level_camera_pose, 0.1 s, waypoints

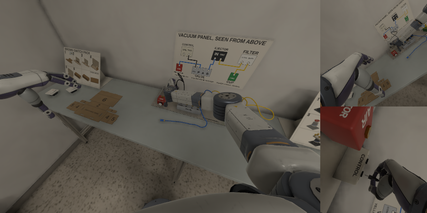R 131 509 724, 72 32 61, -63 -7 78, 0, tips 18 35 106, 19 56 108, 7 45 62, -10 44 56, -22 42 51. L -309 240 266, 16 94 31, -42 34 -84, 96, tips 15 12 123, 21 -106 124, 4 -106 125, -13 -107 122, -28 -104 102. Base. Head -13 46. Camera 617, 0 72 70, 100 0 0
R533627431572532561437493578000t500500500i500500500m500500500r500500500l500500500 L423560317516594531458534416096t500500500i500500500m500500500r500500500l500500500 B500500500 E500500

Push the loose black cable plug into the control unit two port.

R533629431572532561438492578001t501511494i502489493 L423560317515594531458534416096
